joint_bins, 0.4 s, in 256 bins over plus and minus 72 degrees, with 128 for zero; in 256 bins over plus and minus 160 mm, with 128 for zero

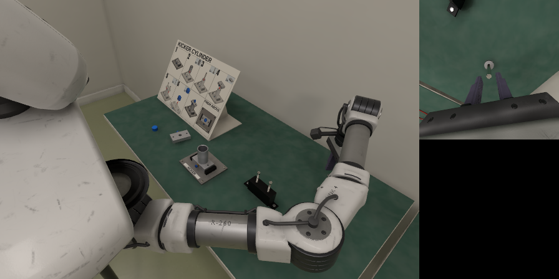R joints 52 101 -84 78 -81 98 -117, 819 -125 108, 0 0 -100, 58 82 0, 29. Torso joints 578. Base. Camera 231 -327 669, 42 62 -66, 83 -55 1

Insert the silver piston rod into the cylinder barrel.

128 125 125 130 125 124 129 59 128 128 128 128
